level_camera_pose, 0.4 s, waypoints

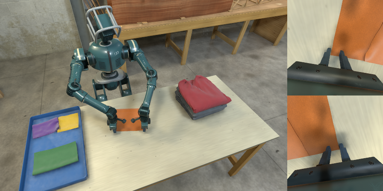R -220 1125 771, 0 100 3, 4 3 -100, 28. L 5 1125 782, -1 100 3, -4 -3 100, 28. Base. Camera 1938, 0 70 71, 100 0 0
R445781443500600503504503400028 L501781445499600503496497600028 B500500500

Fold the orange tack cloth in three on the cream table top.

R445782444500600503505503400023 L501782446499600503496497600022
